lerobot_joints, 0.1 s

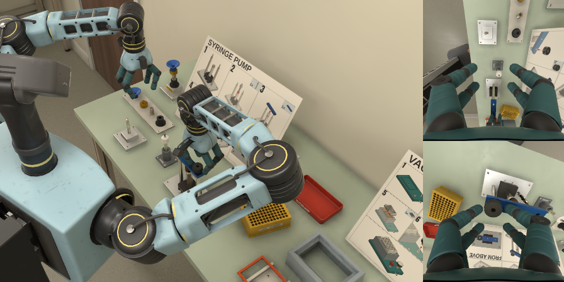R joints 116 41 -110 117 -78 78 166, 422 -122 167, 9 -1 -100, 7 100 0, 34, tips 18 -25 131, 19 26 131, -19 25 131, -19 -25 131. L joints 114 36 -99 89 -71 95 34, 496 150 252, 0 1 -100, 94 -33 0, 51, tips 19 34 131, 19 -34 131, -19 -34 131, -19 34 131. Torso joints 755. Base. Camera -255 -612 1069, 59 40 -70, 56 -83 0
{"right_j1.pos": 116.5, "right_j2.pos": 41.1, "right_j3.pos": -110.1, "right_j4.pos": 116.9, "right_j5.pos": -78.2, "right_j6.pos": 78.2, "right_j7.pos": 166.1, "right_grip.pos": 31, "right_thumb_x.pos": 18.3, "right_thumb_y.pos": -24.8, "right_thumb_z.pos": 131.4, "right_index_x.pos": 18.6, "right_index_y.pos": 25.6, "right_index_z.pos": 131.2, "right_middle_x.pos": -18.6, "right_middle_y.pos": 25.0, "right_middle_z.pos": 130.8, "right_ring_x.pos": -18.6, "right_ring_y.pos": -24.8, "right_ring_z.pos": 130.9, "left_j1.pos": 114.2, "left_j2.pos": 35.7, "left_j3.pos": -99.4, "left_j4.pos": 89.4, "left_j5.pos": -70.8, "left_j6.pos": 95.4, "left_j7.pos": 33.9, "left_grip.pos": 46, "left_thumb_x.pos": 18.6, "left_thumb_y.pos": 33.7, "left_thumb_z.pos": 130.9, "left_index_x.pos": 18.6, "left_index_y.pos": -34.0, "left_index_z.pos": 130.8, "left_middle_x.pos": -18.6, "left_middle_y.pos": -33.6, "left_middle_z.pos": 130.9, "left_ring_x.pos": -18.6, "left_ring_y.pos": 33.9, "left_ring_z.pos": 130.8, "t1.pos": 755.1, "forward.pos": 0.0, "left.pos": 0.0, "turn_left.pos": 0.0}

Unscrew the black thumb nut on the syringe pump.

{"right_j1.pos": 116.5, "right_j2.pos": 41.0, "right_j3.pos": -110.0, "right_j4.pos": 116.8, "right_j5.pos": -78.1, "right_j6.pos": 78.3, "right_j7.pos": 166.5, "right_grip.pos": 31, "right_thumb_x.pos": 18.3, "right_thumb_y.pos": -24.7, "right_thumb_z.pos": 131.5, "right_index_x.pos": 18.6, "right_index_y.pos": 25.4, "right_index_z.pos": 130.5, "right_middle_x.pos": -18.6, "right_middle_y.pos": 24.3, "right_middle_z.pos": 130.8, "right_ring_x.pos": -18.6, "right_ring_y.pos": -24.1, "right_ring_z.pos": 130.9, "left_j1.pos": 114.2, "left_j2.pos": 35.7, "left_j3.pos": -99.4, "left_j4.pos": 89.5, "left_j5.pos": -70.8, "left_j6.pos": 95.4, "left_j7.pos": 33.9, "left_grip.pos": 46, "left_thumb_x.pos": 18.6, "left_thumb_y.pos": 33.9, "left_thumb_z.pos": 130.9, "left_index_x.pos": 18.6, "left_index_y.pos": -34.4, "left_index_z.pos": 130.9, "left_middle_x.pos": -18.6, "left_middle_y.pos": -34.4, "left_middle_z.pos": 130.9, "left_ring_x.pos": -18.6, "left_ring_y.pos": 34.3, "left_ring_z.pos": 130.9, "t1.pos": 755.2, "forward.pos": -0.1, "left.pos": 0.0, "turn_left.pos": 0.0}
